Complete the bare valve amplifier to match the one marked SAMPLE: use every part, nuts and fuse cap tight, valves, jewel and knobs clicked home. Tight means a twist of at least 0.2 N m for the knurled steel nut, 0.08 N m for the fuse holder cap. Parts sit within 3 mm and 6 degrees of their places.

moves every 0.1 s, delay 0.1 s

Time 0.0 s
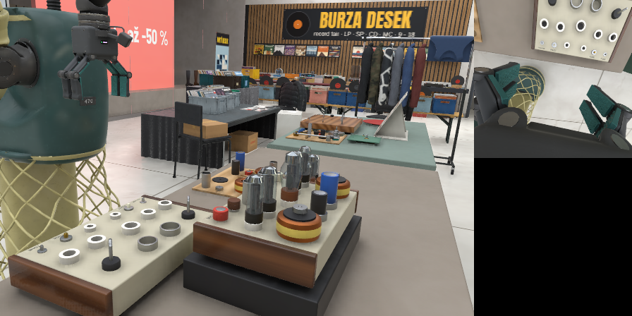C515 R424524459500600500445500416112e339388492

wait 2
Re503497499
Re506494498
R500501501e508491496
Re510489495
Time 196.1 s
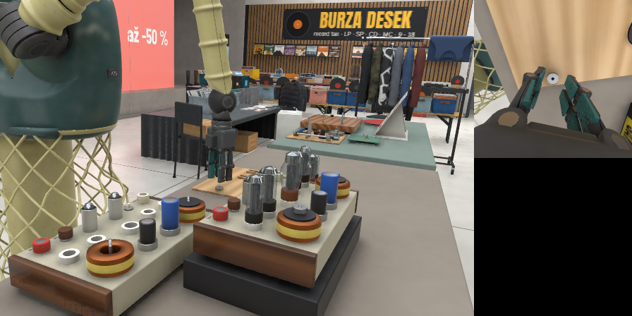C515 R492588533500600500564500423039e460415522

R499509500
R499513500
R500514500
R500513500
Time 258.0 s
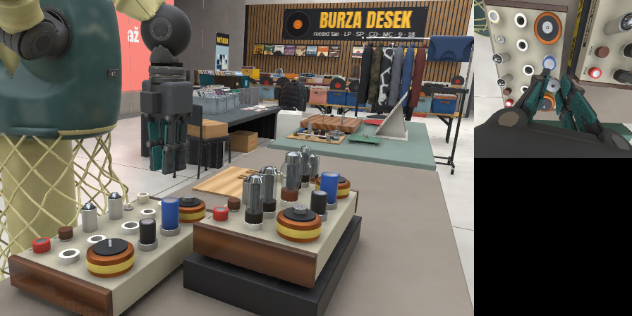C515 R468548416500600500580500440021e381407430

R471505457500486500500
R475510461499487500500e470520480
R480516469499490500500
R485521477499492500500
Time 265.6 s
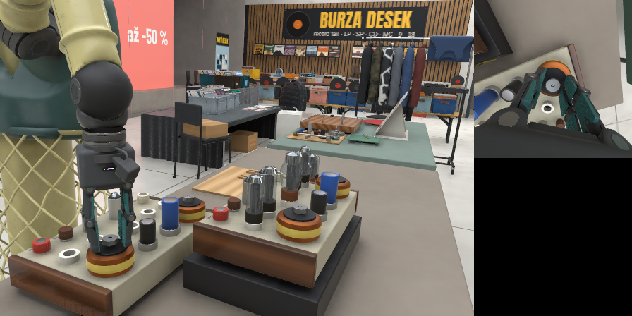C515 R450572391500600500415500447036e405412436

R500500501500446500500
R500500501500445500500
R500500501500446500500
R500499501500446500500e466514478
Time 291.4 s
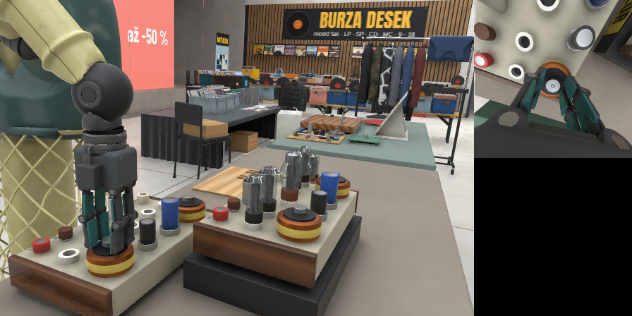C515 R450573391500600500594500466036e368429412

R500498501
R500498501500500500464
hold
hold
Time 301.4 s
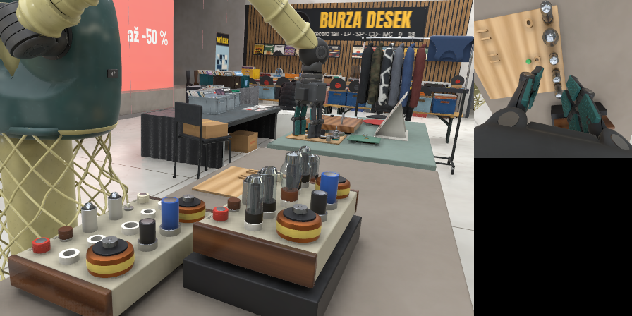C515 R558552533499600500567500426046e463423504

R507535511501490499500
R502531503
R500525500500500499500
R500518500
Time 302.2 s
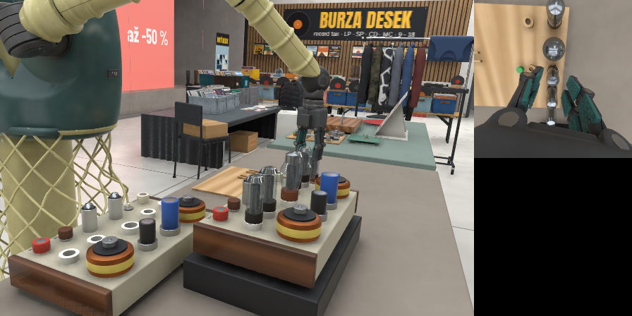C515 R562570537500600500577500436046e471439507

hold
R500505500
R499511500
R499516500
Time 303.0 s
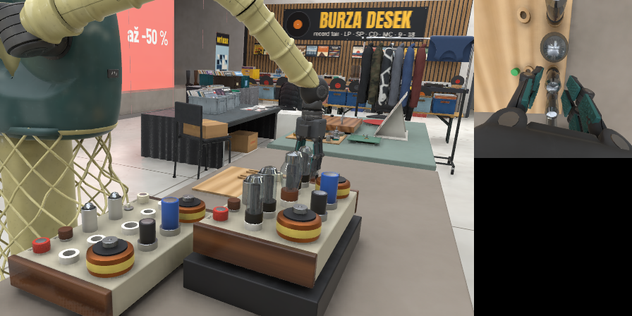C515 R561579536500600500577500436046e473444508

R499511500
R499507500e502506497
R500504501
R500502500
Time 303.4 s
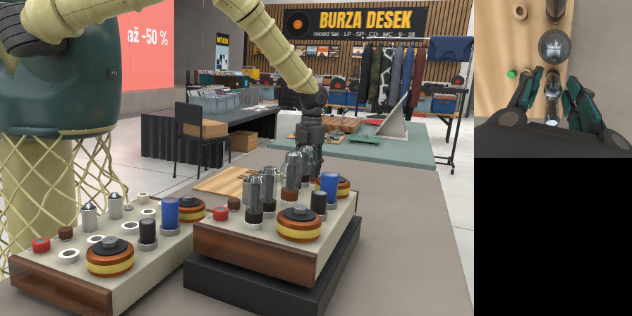C515 R561583536500600500577500436046e474447508

hold
R500499500500500500460
R500499500500500500460
R500500500500500500460
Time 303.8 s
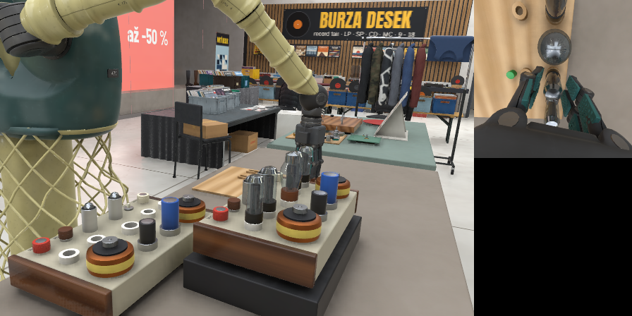C515 R561583536500600500577500436038e475448507

R500500500500500500473
hold
hold
R499493501
R499486500
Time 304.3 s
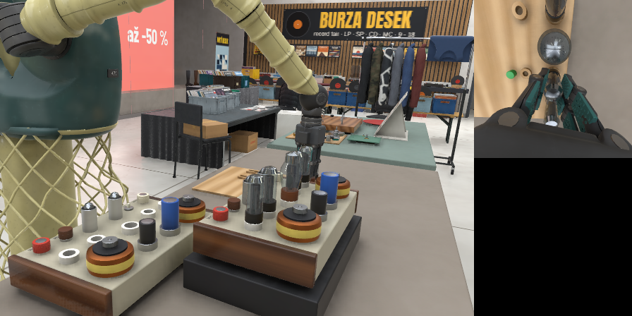C515 R561583536500600500577500436026e475448507

R500476500
R500470500
R500461499
R497456497
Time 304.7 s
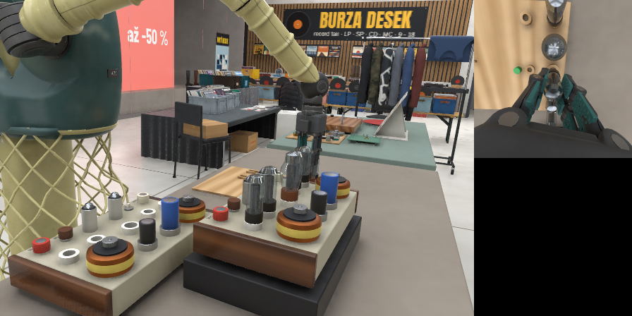C515 R561572536500600500577500436026e472441507

R487455490
R476459481
R465472472
R460486467e475470469
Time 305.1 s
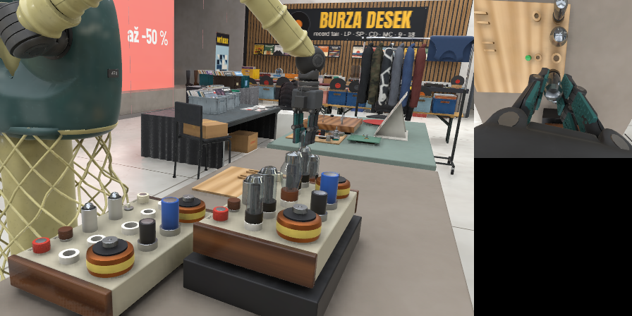C515 R554554531501600500577499436026e464425503

R457495464
R457499464
R457499465
R457498464
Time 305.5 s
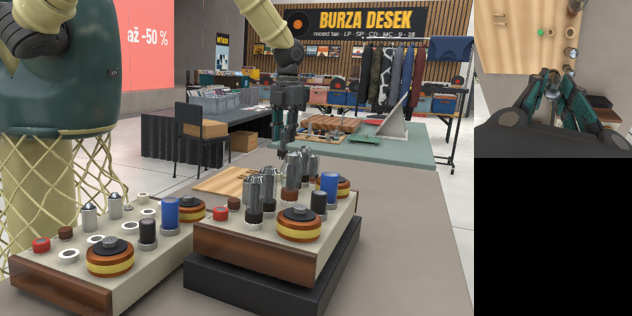C515 R535552516501600500577500436026e453413490

R457498464
R458499463
R458499463
R457499465
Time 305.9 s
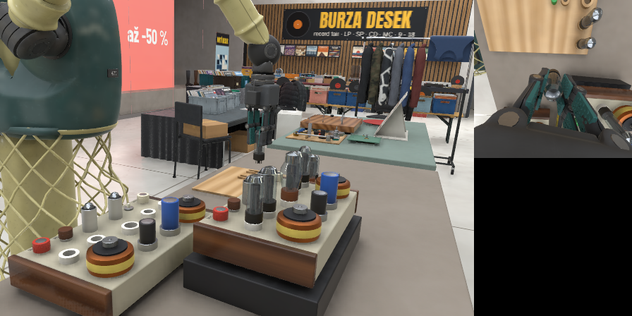C515 R517552501501600500577500436026e441405480

R456499465e470487474
R457499464
R457499464
R458499465
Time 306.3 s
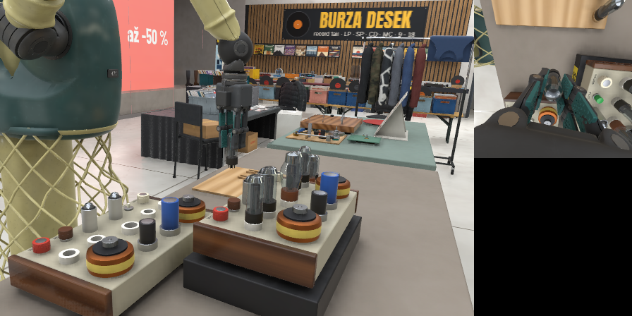C515 R498551486501600500577500436026e428399469

R458499465
R458499465
R460500467
R463502469
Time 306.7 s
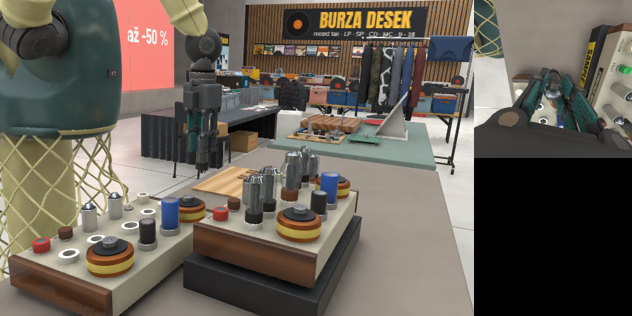C515 R479551471501600500577500436026e414394460

R468506473
R472511477
R479516482e496506489
R485518487
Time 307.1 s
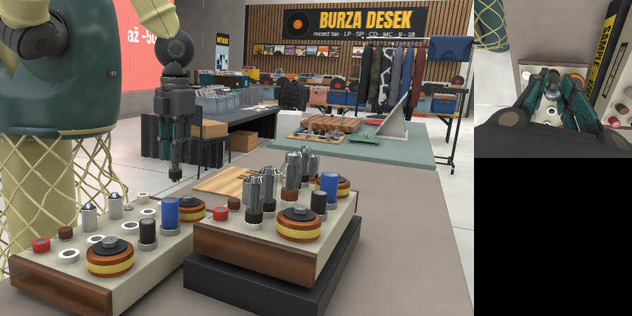C515 R465555460500600500577500436026e405393454

R490519492
R494517496
R498512499
R499507500
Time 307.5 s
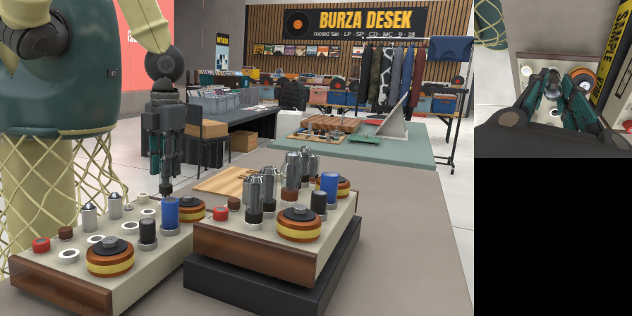C515 R461563457500600500577500436026e407397452

R499503500500501500500
hold
hold
hold
R500502501
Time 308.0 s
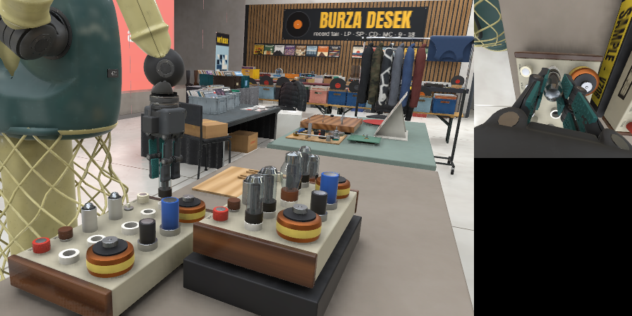C515 R461564457500600500576500435026e409398452

R499505501
R499506501
R500506501
hold
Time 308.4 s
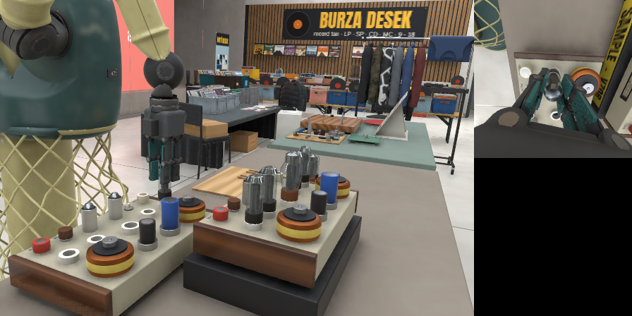C515 R461566457500600500576500435026e411399452

hold
hold
R500503501
R500506501
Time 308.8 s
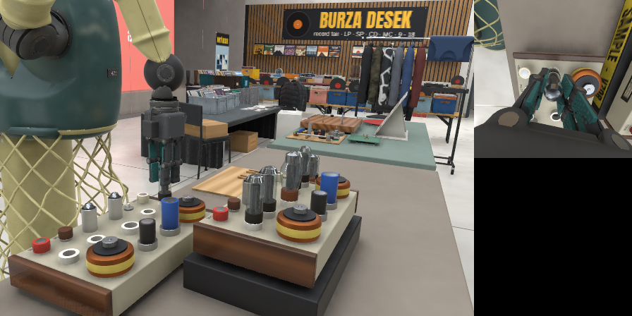C515 R461567457500600500576500435026e412399453

R500508501
R500510500
R500511500
R500511500
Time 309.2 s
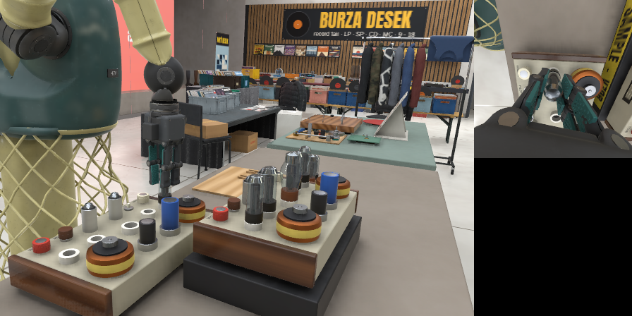C515 R461568457500600499576500435026e414400453

hold
R500510501
R500506501
R500502501
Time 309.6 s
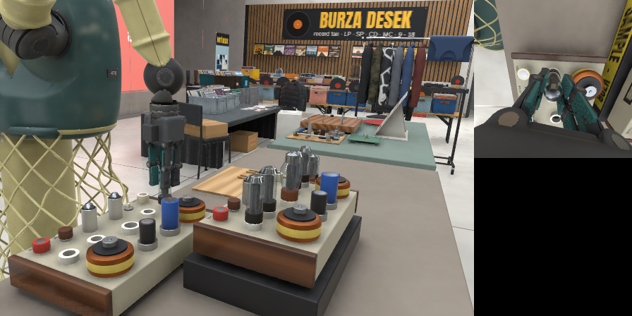C515 R461569457500600500576500435026e414400453

R500500501
R500499501
hold
hold
R500498501500500500515
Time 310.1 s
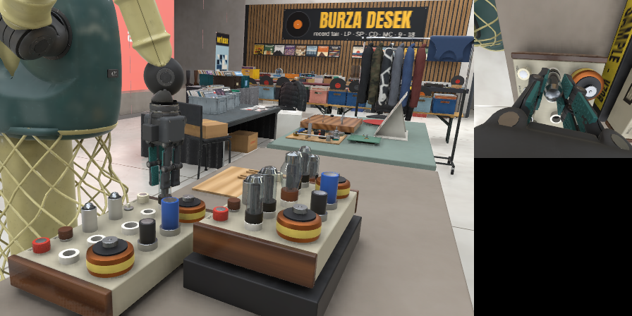C515 R461569457500600500576500435026e414400453

hold
R500499501
hold
hold
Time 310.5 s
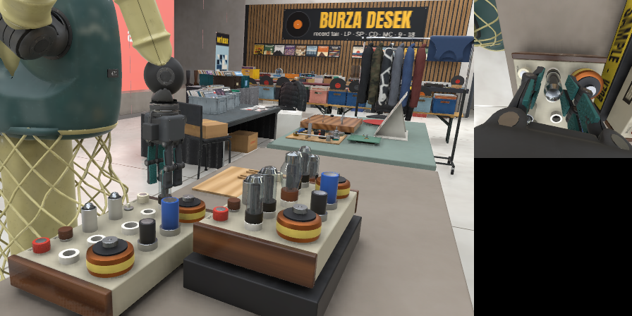C515 R461568457500600500576500435041e414400453

hold
hold
R500493501
R500487500
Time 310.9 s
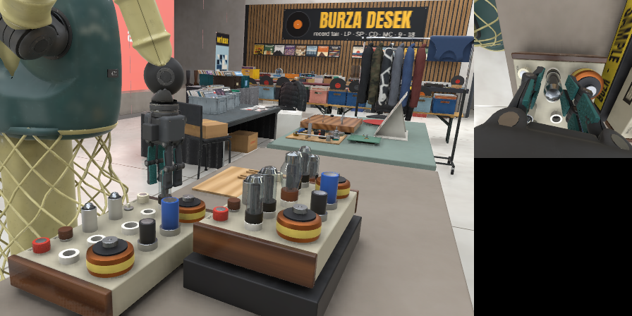C515 R461568457500600500576500435041e414400453

R500479500
R500473501
R505466505
R512464510500501500500
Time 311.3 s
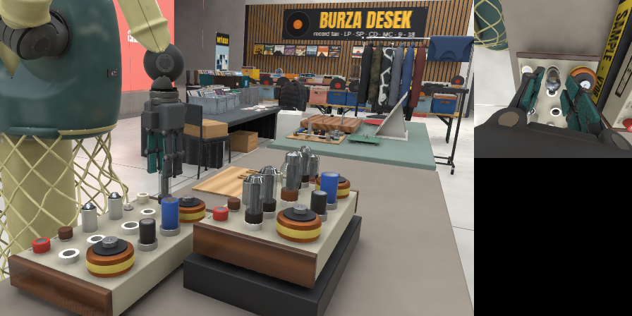C515 R461560457500600500576500435041e406395453

R524472519500502500500e494492506
R536483527500502500505e513499511
R542496530500503501500e529505517
R544504531501503500500e537509520
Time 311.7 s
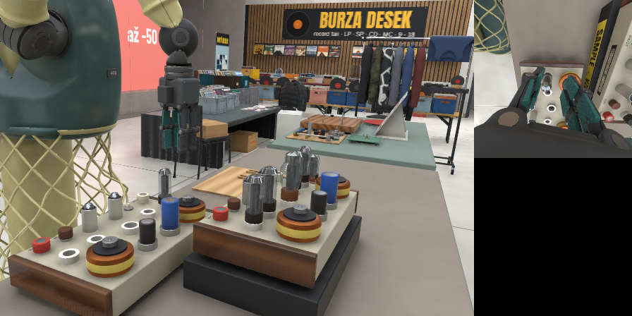C515 R471548464500600500575499434042e404391456

R543508532501503500497e539511520
R543507532500503500500e538513520
R543508533500503499500e537514521
R543508533500503499500
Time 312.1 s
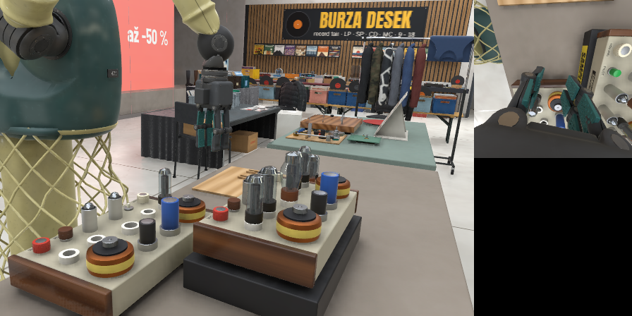C515 R487550476499600500572500431043e420395465

R543508532500503499500
R542507532501503499500
R542507531501503499506
R542508531500503499500
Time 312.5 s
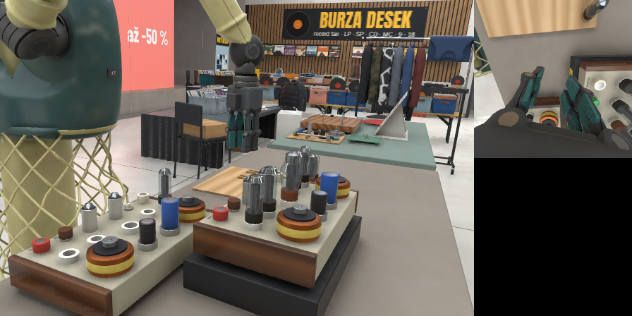C515 R509553491499600500568500427043e435402475

R542508531500504499500
R543507532500503500496
R542507531500503499500
R541508531500503499500
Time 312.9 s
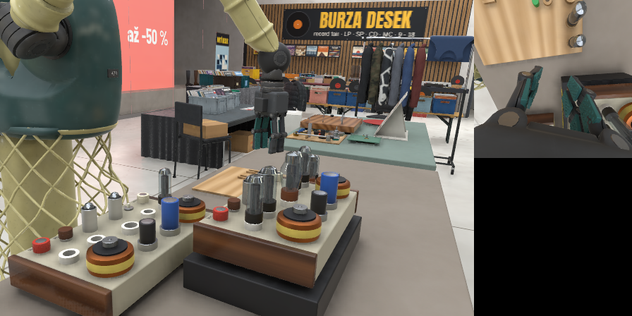C515 R527556504499600500565500424047e449410485

R540509530500503499500
R538511529500503499500
R532514524500502499500
R526516518500502499500
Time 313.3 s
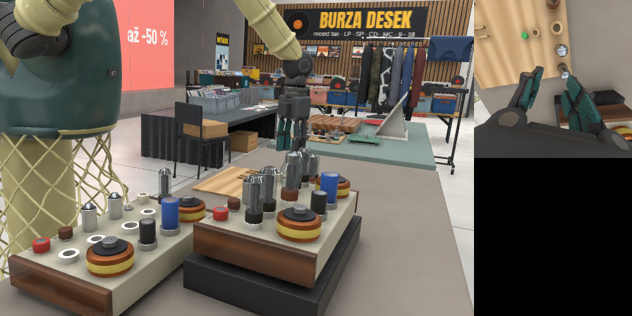C515 R545560516499600500561500421045e460421496

R519517513
R513516509
R507514505
R503510502e504509498
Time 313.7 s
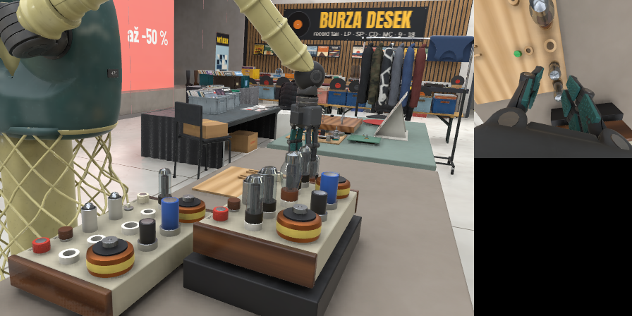C515 R554568523499600500560500420045e466430501

Re501505496
R500501500
hold
hold
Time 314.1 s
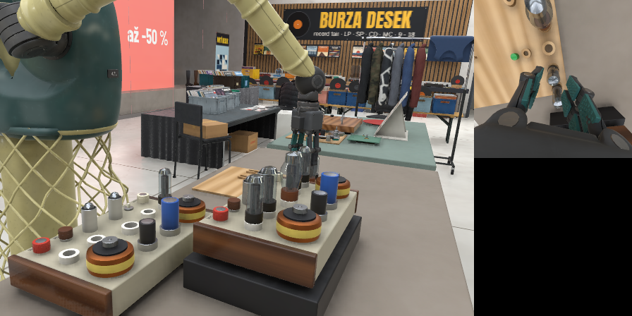C515 R555570523500600500560500420045e468433501

R500504499
R500509499
R500515500
R500518500
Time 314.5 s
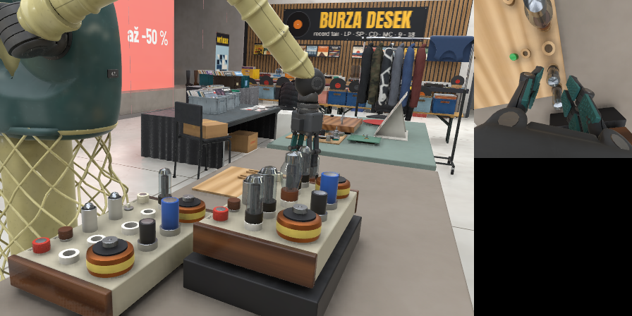C515 R555572523500600500560500420045e468434501

R499518500
R500515501
R500513501
R499510501
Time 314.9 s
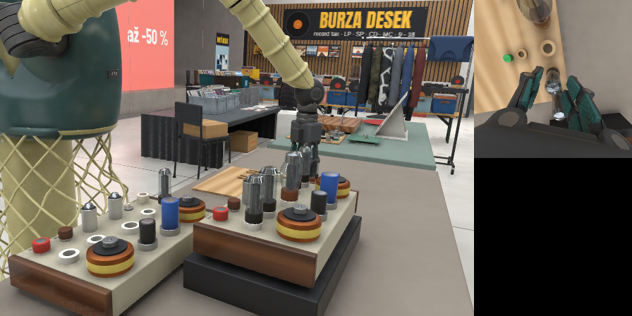C515 R555579523500600500560500420045e470439501

R500507500
R500504500
hold
hold
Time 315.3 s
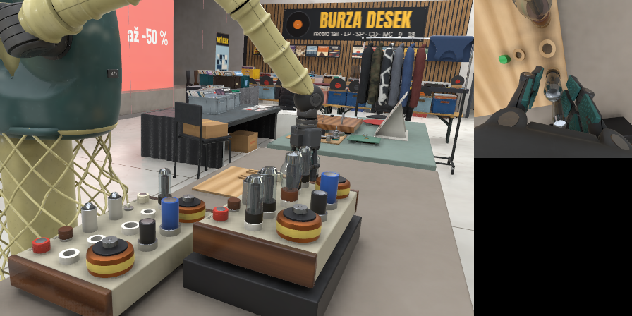C515 R555583523500600500560500420045e471442502

R500500501500501500460
R500500501500501500460
R500500500500500500460
R500500500500500500471
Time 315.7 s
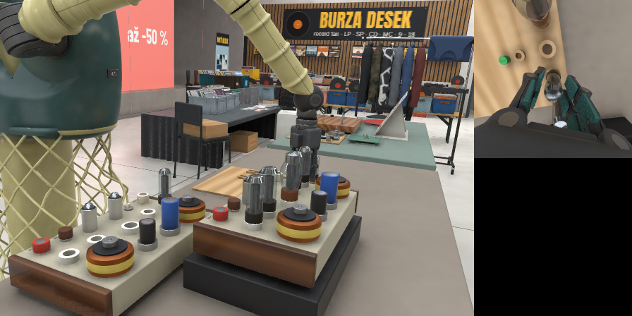C515 R555583523500600500559500419029e471442502

hold
hold
R500494500
R500486500
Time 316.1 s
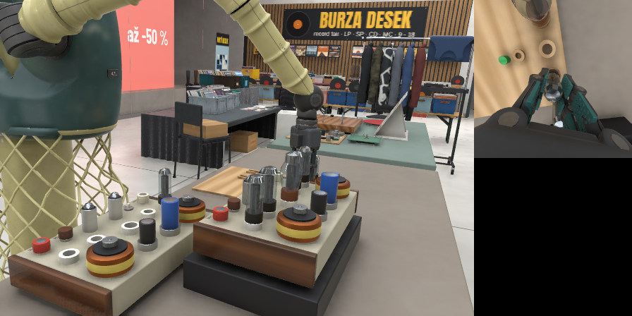C515 R555583523500600500559500419026e471442502

R500478500
R499471500
R499464500
R498458499
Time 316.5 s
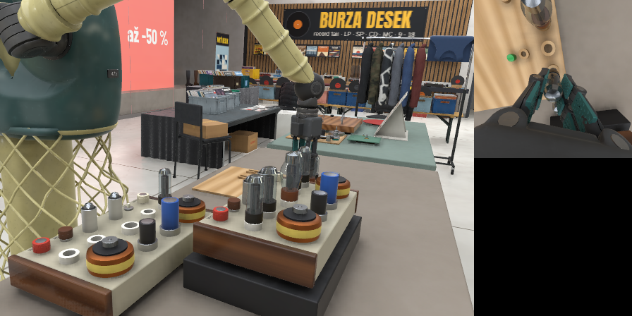C515 R555573523500600500559500419026e469436501

R491456493
R482456484
R473464475
R465476470
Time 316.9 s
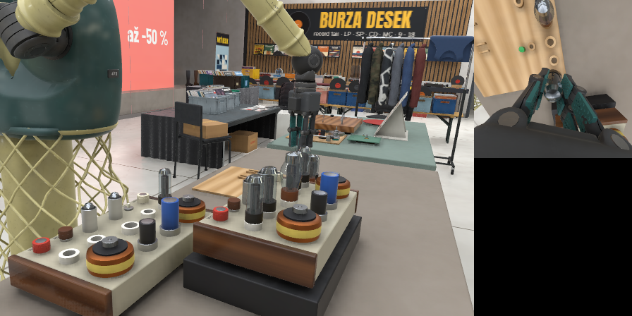C515 R550554519501600500559499419026e461422499

R461487467500501501500e473474471
R460492467e474478471
R459494467e473479474
R458494466500501501500e472480476
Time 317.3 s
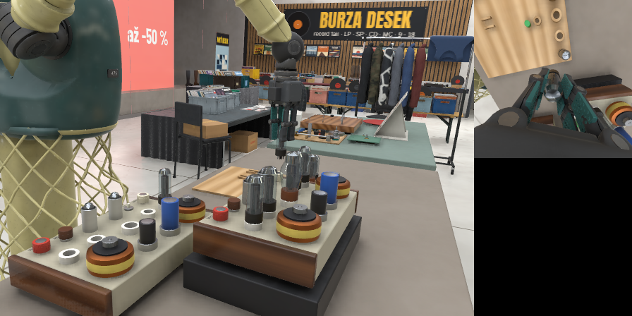C515 R533549505501600500559500419026e449409488

R459493466e472481477
R459493465
R459493466500501501500
R459494466
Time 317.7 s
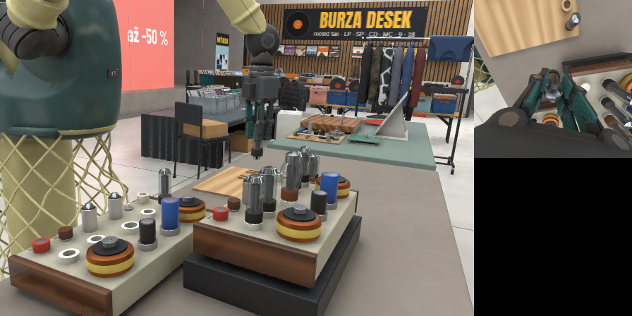C515 R515546491500600500558500418026e436400478

R459493466
R459493467
R458494466500501500500
R459495466
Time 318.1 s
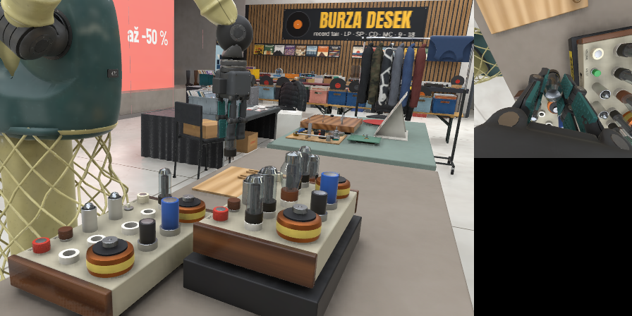C515 R497543477500600501557500418026e422394469

R458494466499501501500
R458494467e464491481
R459493467e462493479
R460493466500501501500
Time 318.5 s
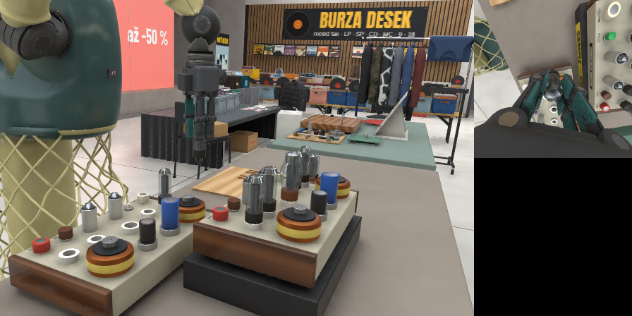C515 R478541463500600500556500417026e405389460

R460496466
R461501467
R466511471499501500500
R472521477
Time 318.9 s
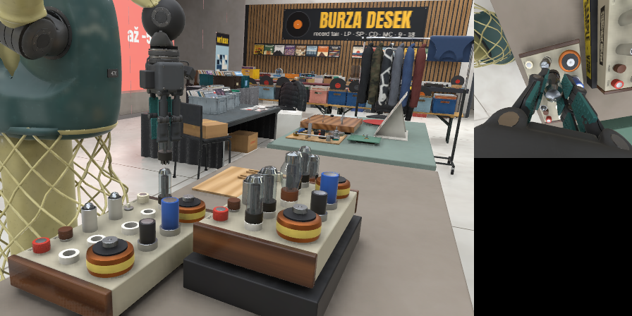C515 R461540449500600501555500417026e388387452

R483530485
R493533493
R498531499
R499526501
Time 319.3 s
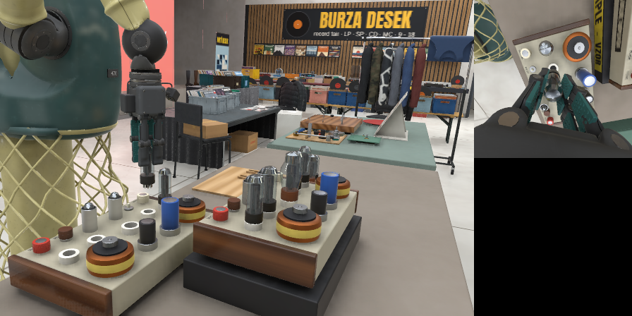C515 R454553443500600500555500416026e391392448

R499521501
R500516500
R500512500
R501508500
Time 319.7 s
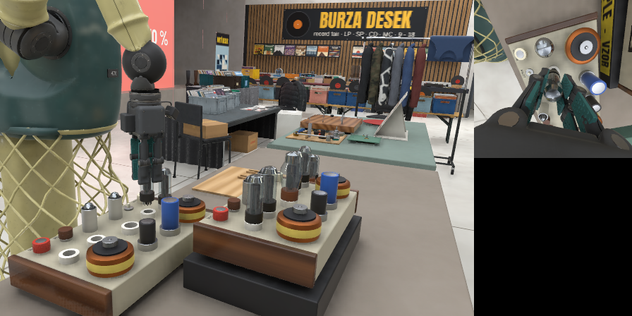C515 R454562443500600500555500416026e400396447

R500504501
hold
hold
hold
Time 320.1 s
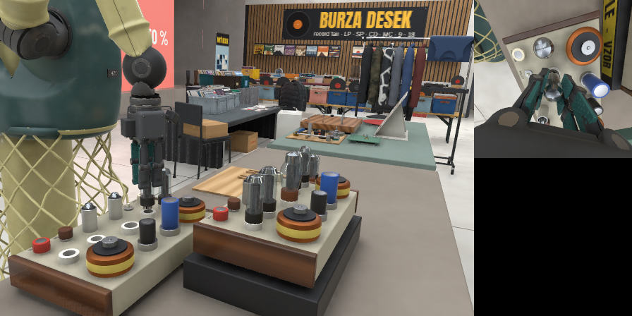C515 R454564443500600500555500416026e402398447

R501502500e499503496
R502504500e501505496
R501505500e504504498
R501504500e505503500
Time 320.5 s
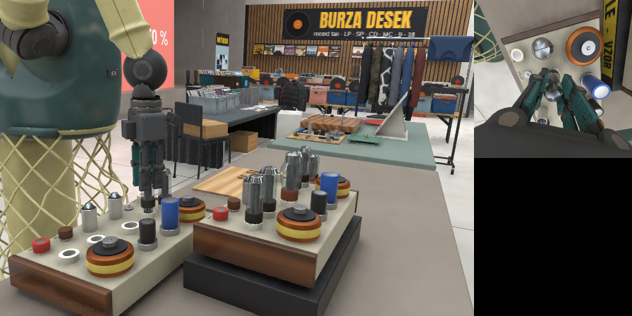C515 R454565443500600500555500416026e402399446

hold
R500501501
hold
hold
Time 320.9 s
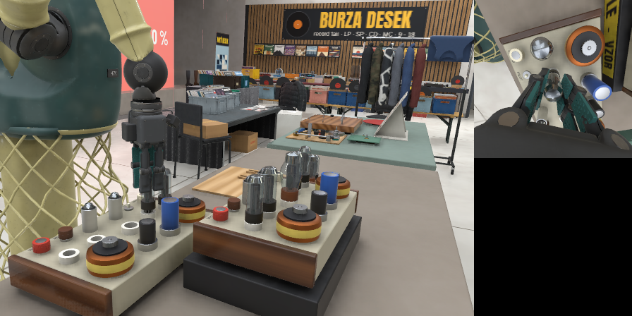C515 R454566443500600500555500416026e404399446

R500503501
R500506501
R501508501
R501509501
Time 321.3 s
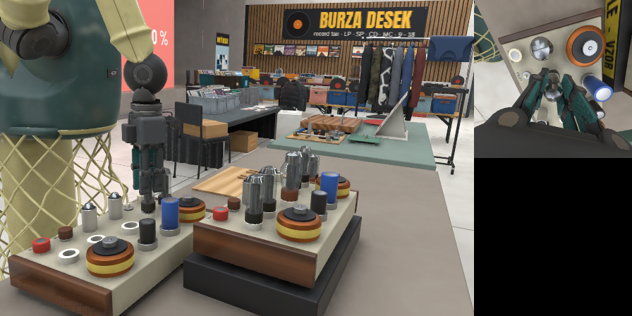C515 R454567443500600500555500416026e405400447

R500511501
R500511501
R500510501
R500509501
